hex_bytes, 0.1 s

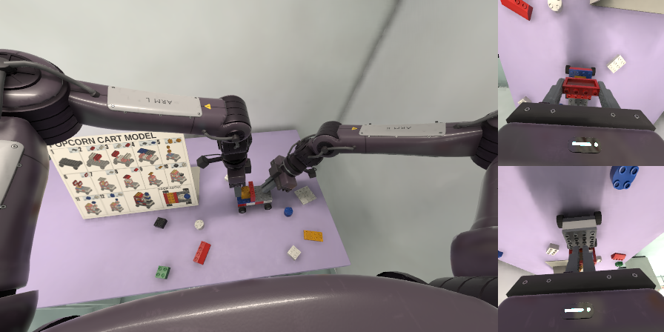R 58 570 332, -56 83 -8, 14 0 -99, 6. L -41 523 318, -1 100 0, -14 0 99, 63. Base. Camera 661, 0 80 60, 100 0 0

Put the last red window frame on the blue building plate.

80A80C828800800800ED080D80487F8008008008D1800800800
